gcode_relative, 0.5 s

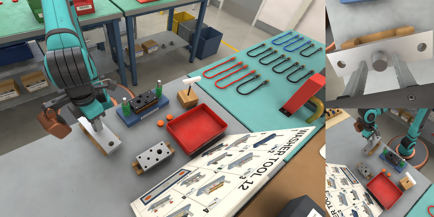R 517 -64 93, 0 0 -100, 97 25 0, 44. Camera 892 -63 575, -51 37 -77, 52 85 6

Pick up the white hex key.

G91 G1 X1.9 Y27.8 Z65.4 A0.0 B0.0 C-1.6 S41.8
